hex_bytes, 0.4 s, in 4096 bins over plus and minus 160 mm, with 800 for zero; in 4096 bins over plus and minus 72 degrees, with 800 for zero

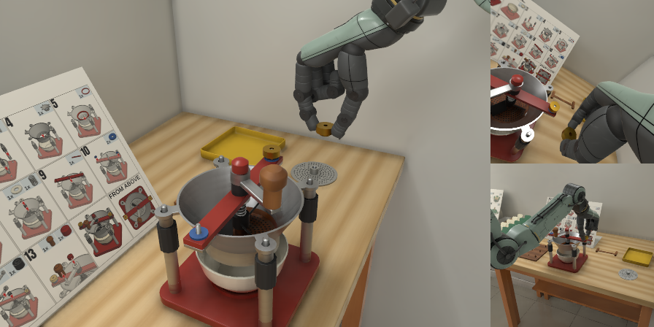R 112 258 562, -1 100 -1, -78 0 63, 9, tips 20 37 148, 21 77 150, 8 54 76, -13 52 67. Base. Camera 482, -1 50 87, 100 2 0

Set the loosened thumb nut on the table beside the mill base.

74D805B998027F98A6FFF800800800800800800800800800800800800800800800
